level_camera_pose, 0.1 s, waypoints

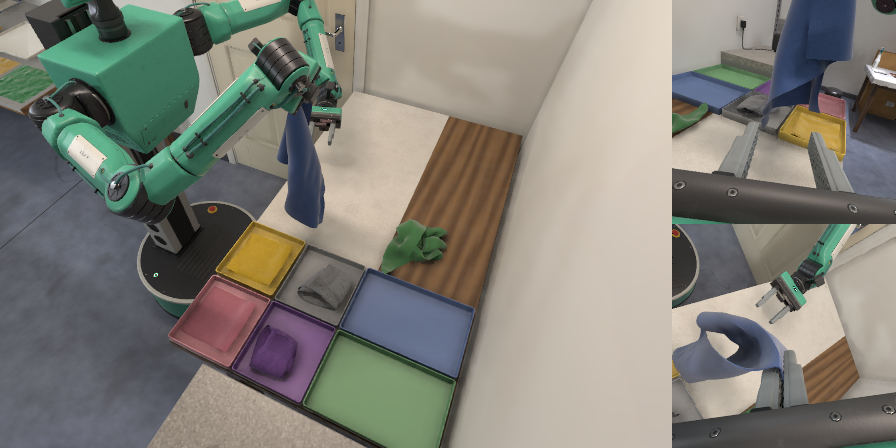R -69 530 779, 11 74 67, 51 -62 60, 2. L -49 808 960, -12 14 -98, -99 0 12, 50. Base. Camera 1013, 0 79 61, 100 0 0
R483632445511574567551438560002 L488702490488514402401500512050 B500500500

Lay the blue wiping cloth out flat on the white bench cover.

R483633445511574567551438560000 L481704483490514402401500510050 B499500500
